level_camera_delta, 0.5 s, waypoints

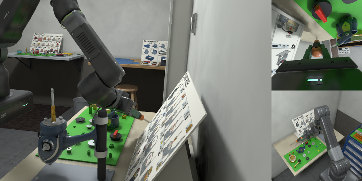R 0 287 787, 51 56 65, -79 0 61, 31. Base. Camera 373, 1 25 97, 100 -5 0

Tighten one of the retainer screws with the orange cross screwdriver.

R500472500499500501470 B500500500
